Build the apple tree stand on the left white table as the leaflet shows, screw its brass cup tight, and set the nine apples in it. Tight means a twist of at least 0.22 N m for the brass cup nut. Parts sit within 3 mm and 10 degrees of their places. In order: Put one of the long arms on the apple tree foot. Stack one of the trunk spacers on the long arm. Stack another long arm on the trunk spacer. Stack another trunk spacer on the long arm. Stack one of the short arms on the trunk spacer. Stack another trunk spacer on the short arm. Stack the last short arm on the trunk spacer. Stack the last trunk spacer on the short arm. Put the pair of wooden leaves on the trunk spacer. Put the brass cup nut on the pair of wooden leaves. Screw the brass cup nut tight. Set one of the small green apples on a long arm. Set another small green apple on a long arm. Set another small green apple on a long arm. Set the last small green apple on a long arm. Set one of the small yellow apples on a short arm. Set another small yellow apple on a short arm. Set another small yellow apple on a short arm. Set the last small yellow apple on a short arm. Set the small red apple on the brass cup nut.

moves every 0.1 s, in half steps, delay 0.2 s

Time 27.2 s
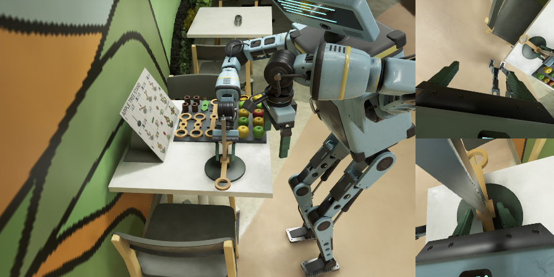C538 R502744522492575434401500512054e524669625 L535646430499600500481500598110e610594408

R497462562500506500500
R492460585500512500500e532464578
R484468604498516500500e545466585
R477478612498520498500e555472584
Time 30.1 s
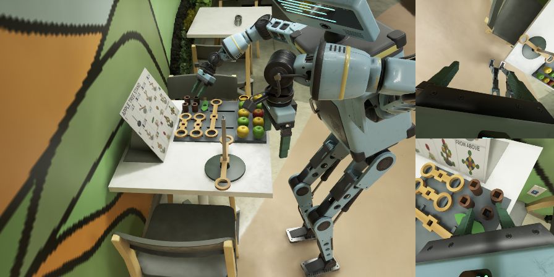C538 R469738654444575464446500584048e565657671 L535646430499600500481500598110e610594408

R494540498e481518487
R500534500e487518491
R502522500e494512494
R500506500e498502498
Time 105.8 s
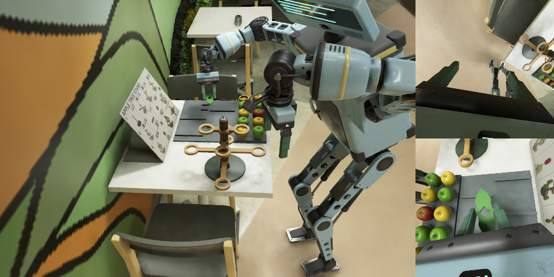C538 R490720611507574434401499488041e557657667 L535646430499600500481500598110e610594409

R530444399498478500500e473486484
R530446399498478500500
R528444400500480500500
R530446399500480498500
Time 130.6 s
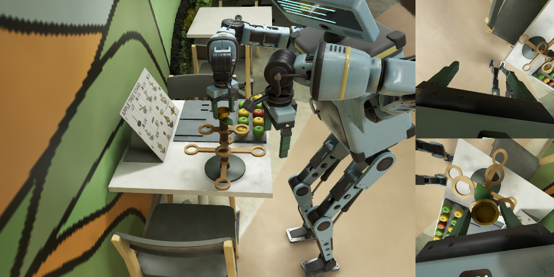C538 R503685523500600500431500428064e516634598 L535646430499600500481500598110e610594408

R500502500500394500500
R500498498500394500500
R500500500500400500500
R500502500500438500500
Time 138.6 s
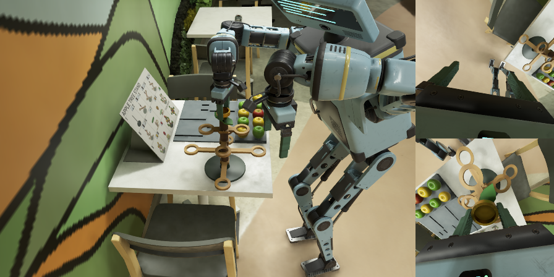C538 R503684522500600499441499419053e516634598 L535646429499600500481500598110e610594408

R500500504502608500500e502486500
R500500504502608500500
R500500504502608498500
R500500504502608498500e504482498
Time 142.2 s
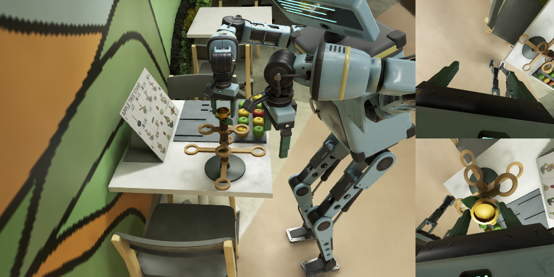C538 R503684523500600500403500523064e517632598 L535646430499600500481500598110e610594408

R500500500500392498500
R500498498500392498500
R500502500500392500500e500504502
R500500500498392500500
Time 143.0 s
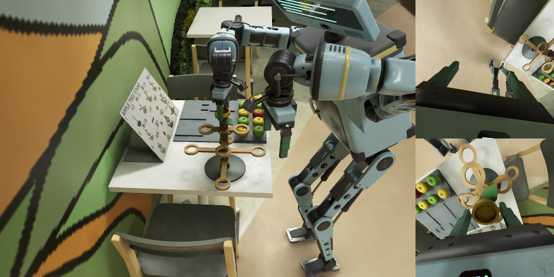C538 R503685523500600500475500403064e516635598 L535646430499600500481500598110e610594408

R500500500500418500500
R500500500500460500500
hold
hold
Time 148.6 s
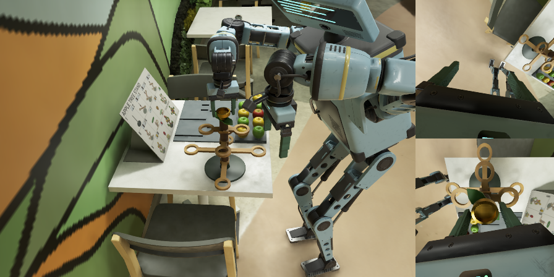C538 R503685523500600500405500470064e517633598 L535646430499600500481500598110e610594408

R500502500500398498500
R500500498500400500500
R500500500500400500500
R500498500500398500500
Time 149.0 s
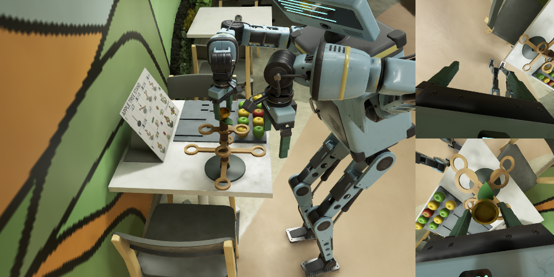C538 R503685523500600500445500417064e516635598 L535646430499600500481500598110e610594408

R500500500500398500500e500500504
R502500500500400500500
R500500500500400500500
R500500500500398500500
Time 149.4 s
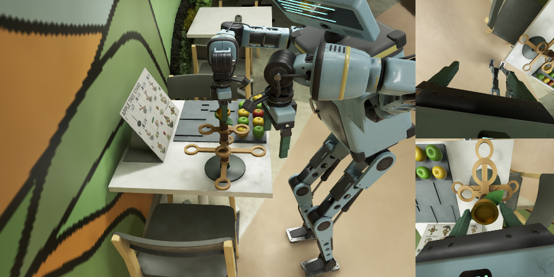C538 R503684523500600500529500404064e516636598 L535646430499600500481500598110e610594408

R500500500500406498500
R500500500500442500500
hold
R500500500500498500500
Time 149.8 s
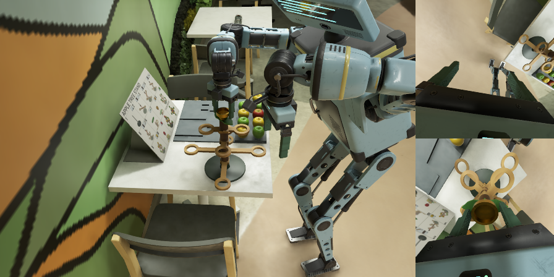C538 R503684523500600500579500438064e516638598 L535646430499600500481500598110e610594408

R500500500500500500460
R500500500500500500460
R500500500500502500460
R500500500500502500490
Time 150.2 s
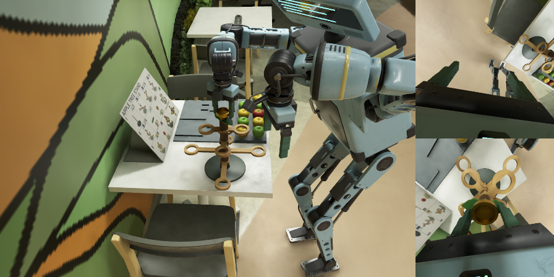C538 R503685523500600500581500441053e516638598 L535646430499600500481500598110e610594408

R500500500500500500490
R500500500500500500490
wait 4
R500500500500544500500
R500500500500588500500
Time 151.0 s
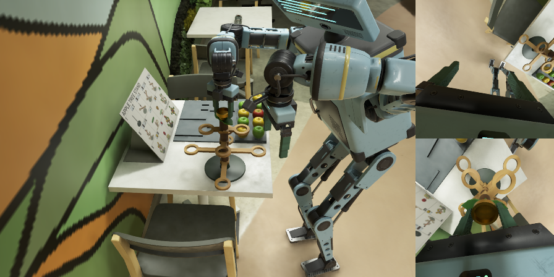C538 R503685523500600500581500441052e516638598 L535646430499600500481500598110e610594408

R500500500500602500500e502486502
R500500500500602500500
R500500500500602500500
R500500500500604500500
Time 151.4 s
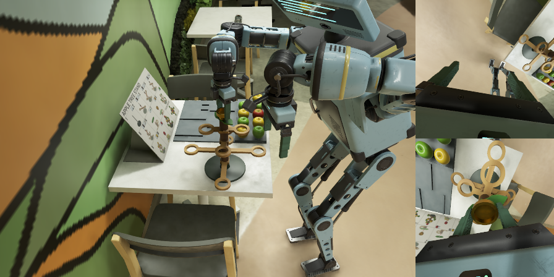C538 R503685523500600500521500402052e516636598 L535646430499600500481500598110e610594408

R500500502500604500500
R500500502500602500500
R500500502500602500500
R500500502500604500500e502484502
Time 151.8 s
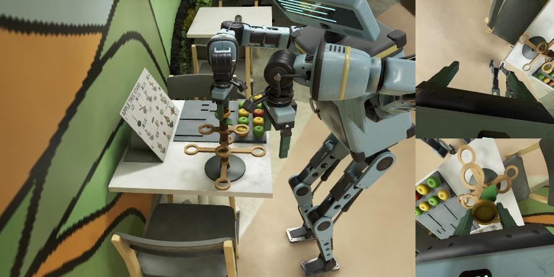C538 R503685522500600500446500416052e516635598 L535646429499600500481500598110e610594408

R500500502500604500500
R500500504500604500500
R500500504502604500500
R500500504502604500500
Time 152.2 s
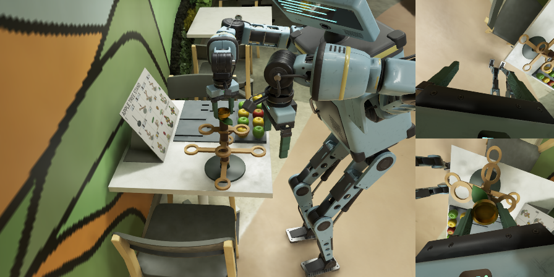C538 R503685522500600500405500470052e517633598 L535646429499600500481500598110e610594408

R500500504502604500500
R502500504502604500500e504482502
R502500504502604500500
R502500504502602500500
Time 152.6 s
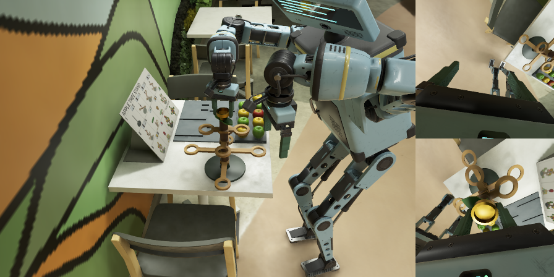C538 R503685522500600500417500555052e517630598 L535646429499600500481500598110e610594408

R502498504502592500500
R502498504502580500500
R502498504502562500500
R502498504502546500500
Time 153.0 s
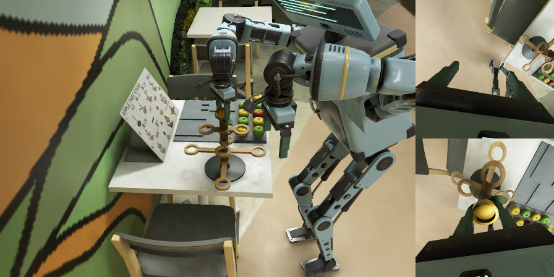C538 R503685522500600500472500596052e518628598 L535646429499600500481500598110e610594408

R502498502502540500500
R502498502502538500500
R502498502502538500500
R502498502502538500500e502490498
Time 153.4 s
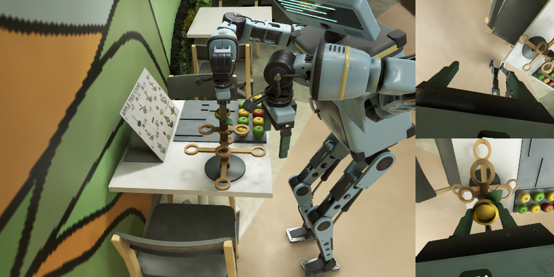C538 R503685522500600500503500600053e518627598 L535646430499600500481500598110e610594408

R502498502500540500500
R500498502500542500500
R498498502500544500500
R496498502500542500500
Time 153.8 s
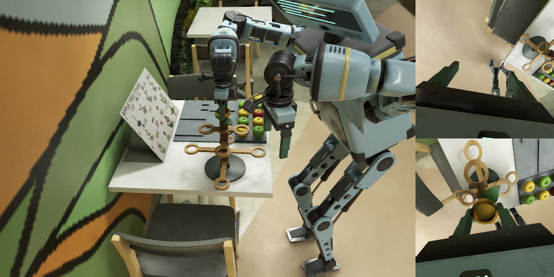C538 R503685522500600500524500597053e518626597 L535646429499600500481500598110e610595408

R498500502500524500500
hold
hold
R500500502500510500519
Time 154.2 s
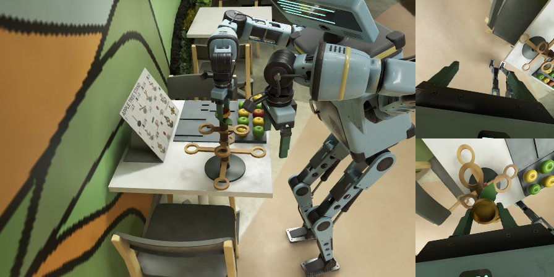C538 R503685522500600500542500591053e518626598 L535646430499600500481500598110e610595408

hold
hold
hold
hold
hold
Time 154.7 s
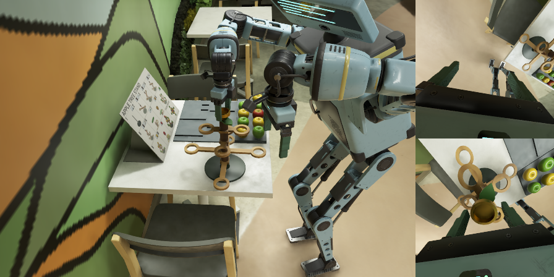C538 R503685523500600500546500589072e518626598 L535646430499600500481500598110e610595408

hold
R500482500
R498464500
R500448500
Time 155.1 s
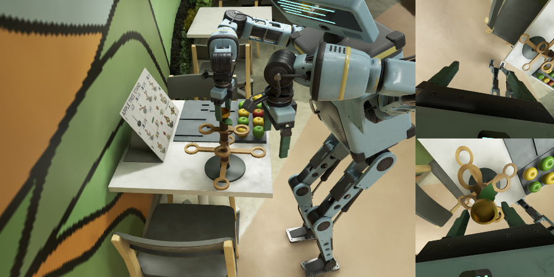C538 R503684523500600500546500589072e518625598 L535646430499600500481500598110e610595408

R500440500
R500446498
R500466500e508476495
R500482500
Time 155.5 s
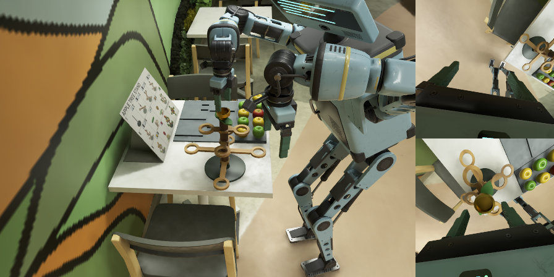C538 R503671523500600499546501589072e520620597 L535646430499600500481500598110e610595408

hold
hold
hold
hold
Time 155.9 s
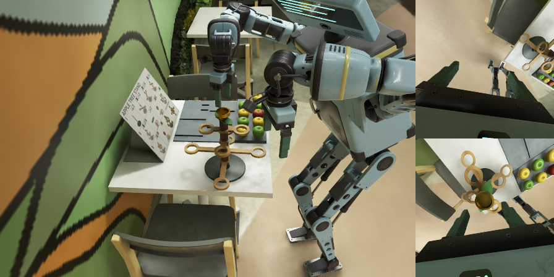C538 R503669523500600499546500589072e521617597 L535646430499600500481500598110e610594408

B498504504
B494511512
B490518520
B486524526
B483529530
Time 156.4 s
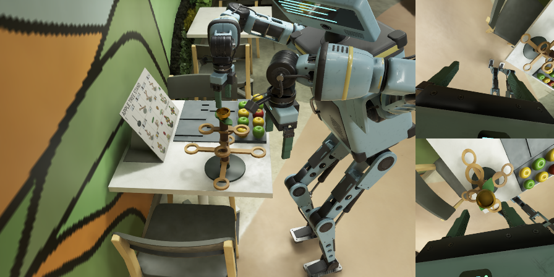C538 R505669518500600499544501590072e522618590 L540646426500600499478501598110e617594404

B482531533
B483531533
B484529531
B486525527
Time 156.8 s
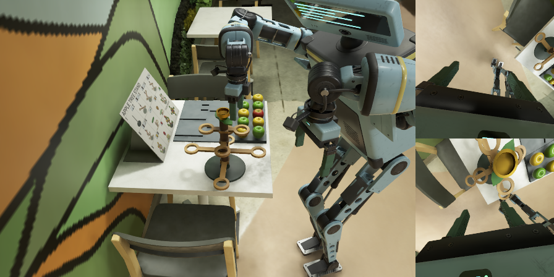C538 R518669495500600500535500594072e528617568 L561646406499600500469500595110e641594393

B489519522
R498500504500500500500 B493512514
B497505506
hold
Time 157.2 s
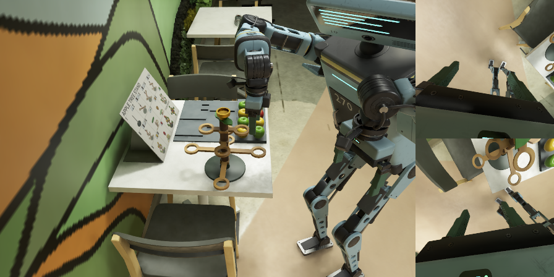C538 R529669478500600500528500596072e532617555 L578646393499600500462500593110e655594387

hold
hold
R502500498
hold
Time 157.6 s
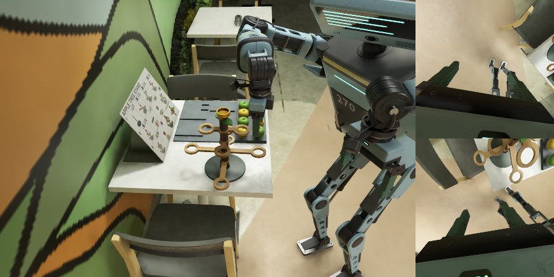C538 R530669477500600500527500596072e532617553 L580646392499600499461500592110e657594386

hold
hold
R503510516500502500500
R511520535500506500500
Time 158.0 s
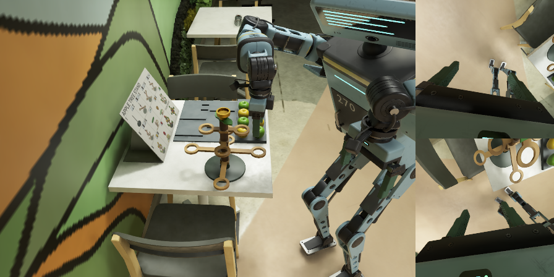C538 R530669477500600500527500596072e532617553 L580646392499600499461500592110e657594386

R519532559500510500500
R526540578500512498500
R531546592500514498500
R533548596500514496500
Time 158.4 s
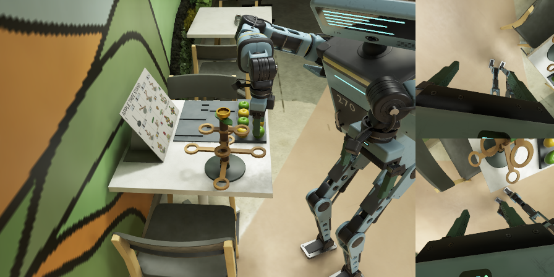C538 R533675486500600500533500594072e531620565 L580646392499600500461500592110e658594386

R529552596500514494500
R523554596498514496500
R517558595498516494500e518530599
R511562593498516494500
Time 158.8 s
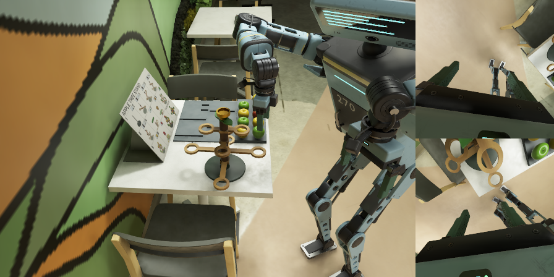C538 R539684505502600499542500591072e530624581 L580646392499600500461500592110e658594386

R503564592498516494500
R497568591500516494500
R495568591500518496500
R493568589500518498500
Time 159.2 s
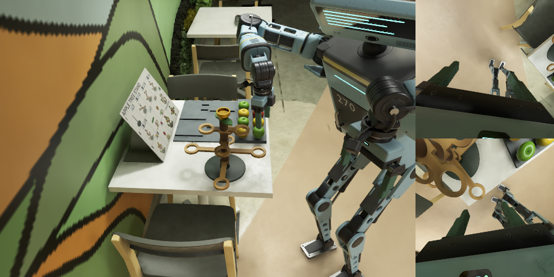C538 R542698526505600496553501585072e536633604 L580646392499600500461500592110e658594386

R491570589500518500500
R491568591502520502500
R497566594506522506500
R505564592511522511500
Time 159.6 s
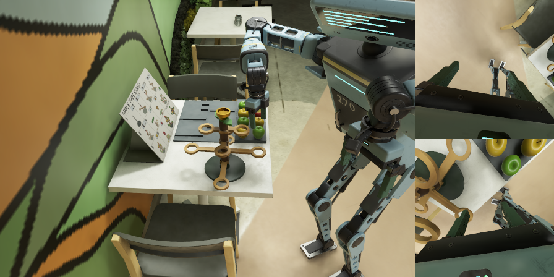C538 R540716548507600494565500576072e551645627 L580646392499600500461500592110e658594386

R516558583513520513500
R525552570515516513500
R522544546513510511500
R514534521506506506500
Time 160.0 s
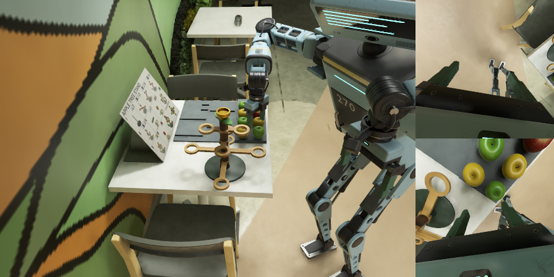C538 R542730568499600502577500564072e564650637 L580646392499600500461500592110e658594386

R506518506
hold
hold
hold
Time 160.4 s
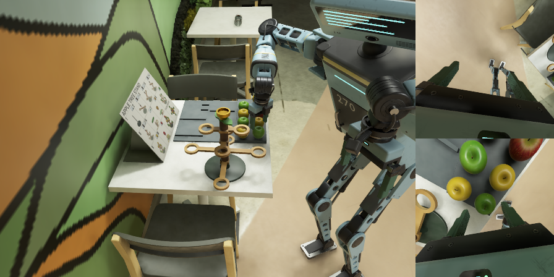C538 R545736572495600506579500561072e565651637 L580646392499600499461500592110e658594386

hold
R500516500502500500500
R500534502
R500542502
R500540500
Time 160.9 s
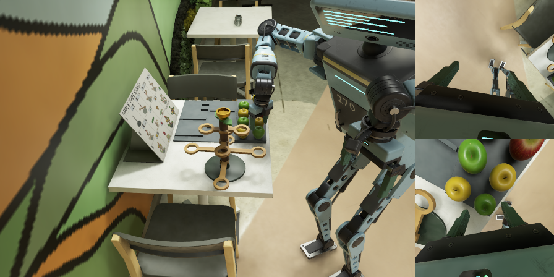C538 R545739572495600507579499561072e563652636 L580646392499600499461500592110e658594386

R500536500
R500530500
R500518500
hold
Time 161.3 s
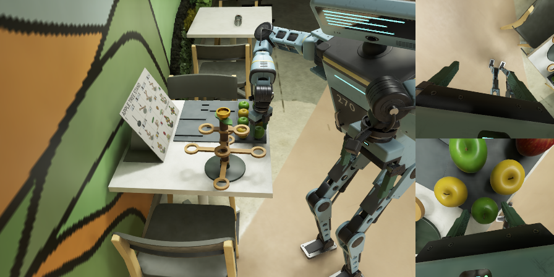C538 R545747572495600507579499561072e559654634 L580646392499600499461500592110e658594386

R502500500
R502500500500500502460
R500500500500500500460
R500500500500500500460
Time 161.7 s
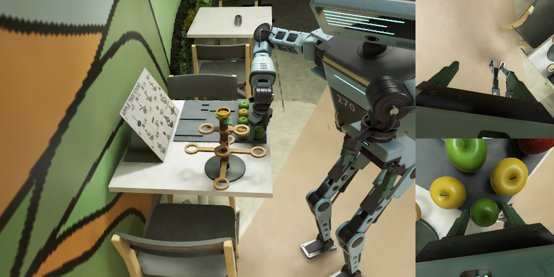C538 R545748572495600507579500561072e559654633 L580646392499600499461500592110e658594386

R500500500500500500460
R500500500500500500490
R500498500500500500490
R500498500500500500490
R500500500
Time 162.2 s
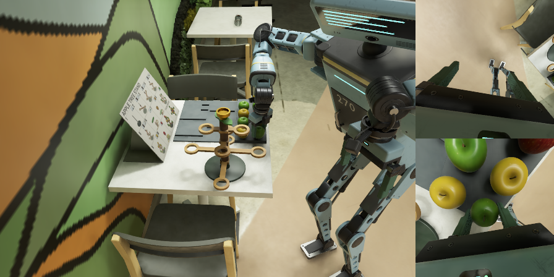C538 R545748572495600507579500561054e559654633 L580646392499600499461500592110e658594386

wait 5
R500480500
R498460496
R488448475494494494500
R478442448487488489500
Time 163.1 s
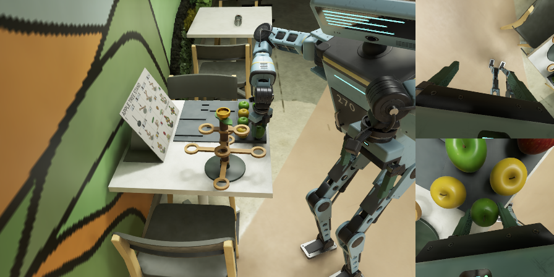C538 R545745572495600507579500561054e561653635 L580646392499600499461500592110e657594386

R476440424487482489500
R483442409491478491500
R493440406496476496500
R501438408500476500500
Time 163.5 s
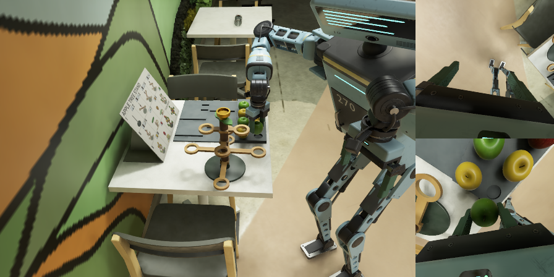C538 R541732559501600499572500569054e553651629 L580646392499600499461500592110e657594386

R509442405502478504500
R515452405504478506500e430474403
R525468412507476510500
R530486423507478512500
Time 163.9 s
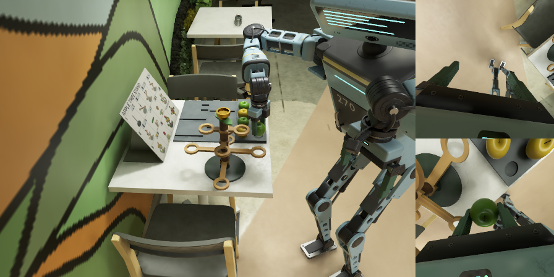C538 R542719538500600500559500581054e538647610 L580646392499600499461500592110e657594386

R516502445505486510500
R498510468502492506500
R495508486500496502500
hold
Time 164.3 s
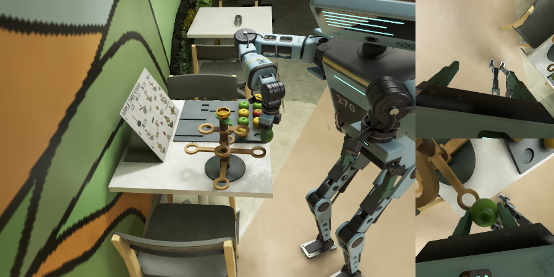C538 R546717523493600505547499588054e530646592 L580646392499600499461500592110e657594386

hold
R500500500
hold
hold
R483504489
